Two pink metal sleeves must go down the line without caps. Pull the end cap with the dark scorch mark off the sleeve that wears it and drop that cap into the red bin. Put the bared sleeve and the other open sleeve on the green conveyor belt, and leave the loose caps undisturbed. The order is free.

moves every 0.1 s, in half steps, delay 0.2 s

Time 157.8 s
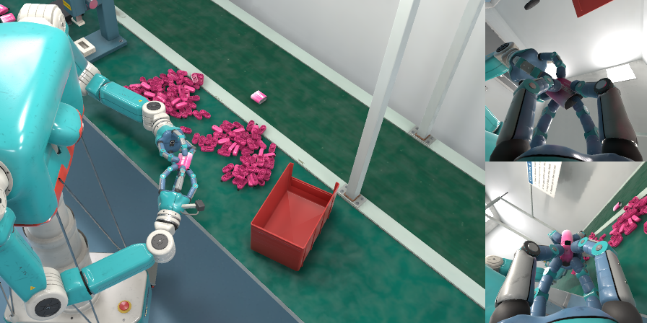C550 R472804492519480596475594524017t500487619i518500622m500517623r483500623e397814409 L473802502544483412587530539022t500517621i518500621m500482622r483500622e389811590

hold
R499504481496502501500
R499506481498504501500
hold
R499506481500502500500
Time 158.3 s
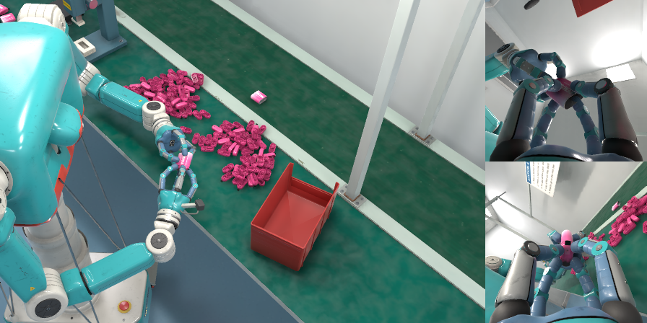C550 R472803492520482596475594523017t500487619i518500622m500517623r483500622e397814408 L473802502545483412587530539022t500517621i518500621m500482622r483500622e389811590

R499506481502502501500
R499506481502500499500
R499504479502498499500
R501504480502496499500
R501504482501496498500
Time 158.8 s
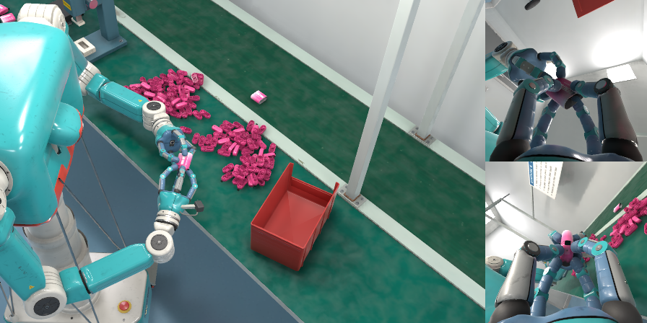C550 R472804492520478596476593526017t500487619i517500622m500517622r483500623e396814410 L473802502544483412587529538022t500517621i518500621m500482622r482500622e389811590

R499504481496496499500
R499504481494496500500
R499502481492498500500
R499502481489500501500
R497502481489502503500
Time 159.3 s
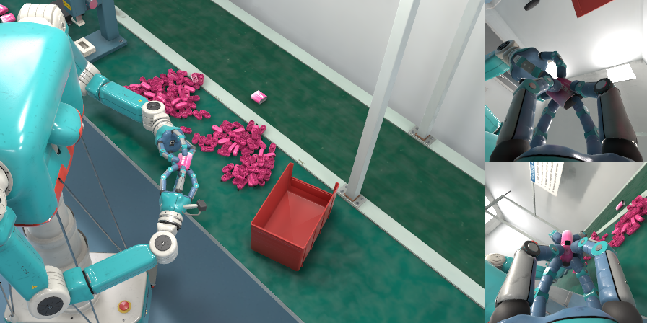C550 R472804492516479596475594524017t500487619i517500622m500517622r483500623e398814410 L473802502545483412587529539022t500517621i518500621m500482622r482500622e389811590

R497504481491504504500
R497504481493506504500
R497504481495508503500
R497506481498508501500
R496508482502508501500
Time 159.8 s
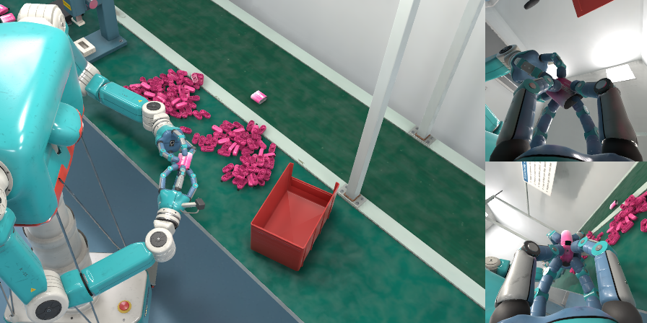C550 R472803492520484597474594520017t500487619i518500622m500517623r484500622e398814407 L473802502545483412587530538022t500517621i518500621m500482622r483500622e389811590

R498508483506504500500
R499508481509500498500
R501508482509498498500
R501506482507494496500
R501504482503492495500
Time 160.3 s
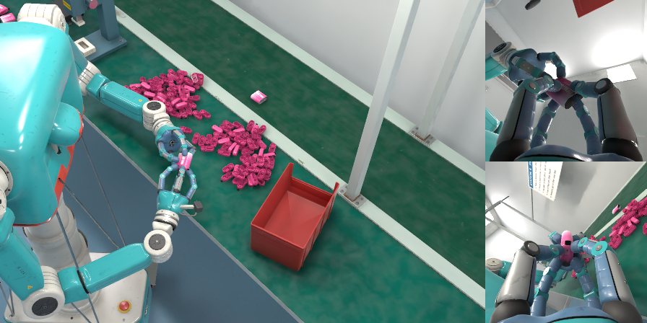C550 R472804492522478595476593527017t500487619i518500622m500517622r484500622e395815410 L473802502544484412588530538022t500517621i518500621m500482622r482500622e389811590

R501504482501490496500
R499504481496490499500
R499502481490492499500
R499502481485496502500
R497502481484500504500
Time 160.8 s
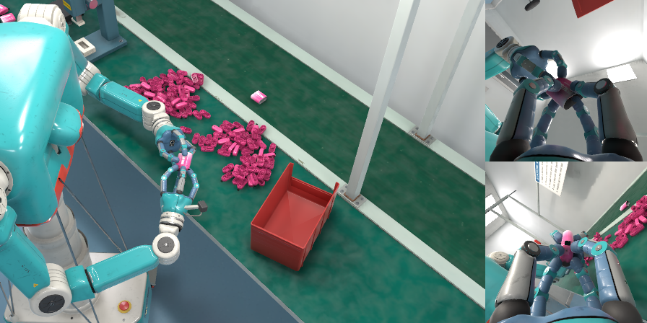C550 R472804492514476596476593527016t500487619i517500622m500517622r483500623e399814411 L473802502545484412587529539022t500517621i518500621m500482622r482500622e389811590

R495502480484506506500e497492456
R495502482484510506500e491494456
R495504482488512505500
R495506482495512503500
R496506482502506501500
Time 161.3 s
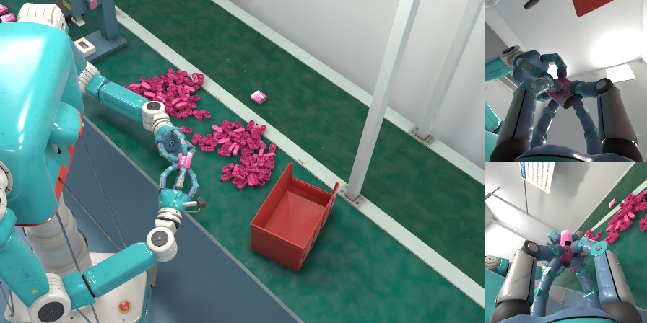C550 R472803492518487597474595518017t500487619i518500622m500517623r484500622e400812405 L473802502545483412587530538022t500517621i518500621m500482622r483500622e389811589

R498508483509502498500
R501508482507498498500
R499506481502494499500
R499506481501496498500
hold
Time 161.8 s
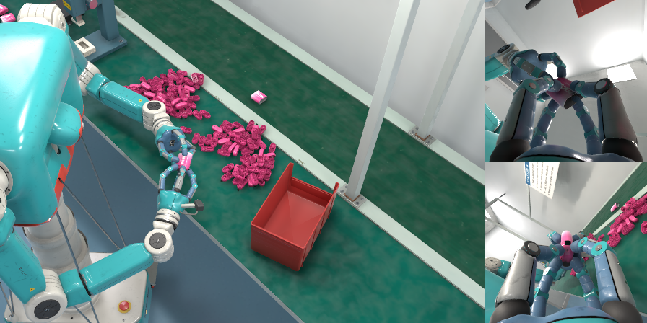C550 R472804492520481596475594523017t500487619i518500622m500517623r484500622e397814407 L473802502544483412588530538022t500517621i518500621m500482622r482500622e389811590

hold
R499502487
R500502492
R500502494
R499500496
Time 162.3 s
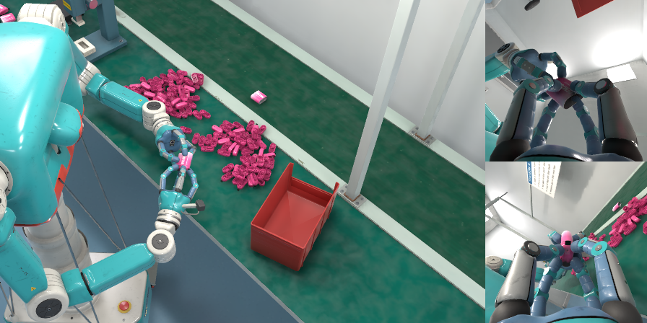C550 R472804492519481596475594524017t500487619i518500622m500517623r484500622e398814408 L473802502545484412587529539022t500517621i518500621m500482622r482500622e389811590

R499500496495502488500
R498502493492506475500
R498502491490508468500
R498502491490508468500
R498502491493504479500
